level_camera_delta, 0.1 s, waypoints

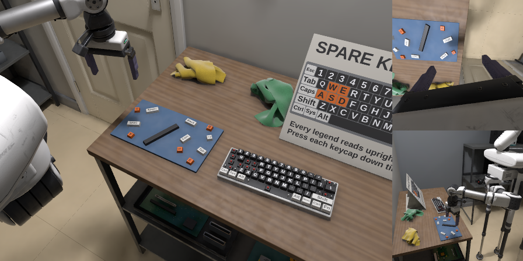R -254 568 720, 0 100 3, -97 0 22, 110. Base. Camera 1571, -4 75 66, 100 5 0

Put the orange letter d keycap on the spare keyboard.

R516526507502486499460 B501500500
